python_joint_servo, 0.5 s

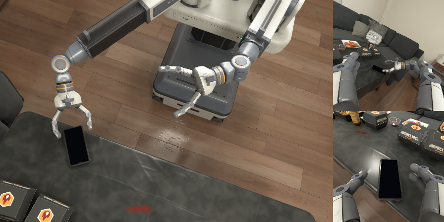R joints 31 82 237 56 -64 0, 778 -401 637, 70 44 -56, 60 -79 13, 95, tips 0 -56 145, 12 55 146, -12 55 146. L joints -12 95 5 77 -39 36, 621 -107 886, 64 -76 -7, -69 -62 38, 126, tips 0 75 145, 12 -74 147, -12 -74 147. Torso joints 355. Camera 1044 -77 1692, -40 -2 -91, -32 94 12
right.servo_j([0.547, 1.434, 0.237, 0.976, -1.112, -0.004])
right.gripper.move(0.095)
right.move_thumb(0.000, -0.056, 0.145)
right.move_index(0.012, 0.055, 0.146)
right.move_middle(-0.012, 0.055, 0.146)
left.servo_j([-0.215, 1.664, 0.005, 1.336, -0.672, 0.628])
left.gripper.move(0.126)
left.move_thumb(0.000, 0.075, 0.145)
left.move_index(0.012, -0.074, 0.147)
left.move_middle(-0.012, -0.074, 0.147)
torso.move(0.355)

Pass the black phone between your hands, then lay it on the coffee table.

right.servo_j([0.515, 1.372, 0.265, 1.014, -1.044, -0.020])
right.move_thumb(0.000, -0.057, 0.145)
right.move_index(0.012, 0.056, 0.146)
right.move_middle(-0.012, 0.056, 0.146)
left.servo_j([-0.215, 1.664, 0.005, 1.338, -0.673, 0.626])
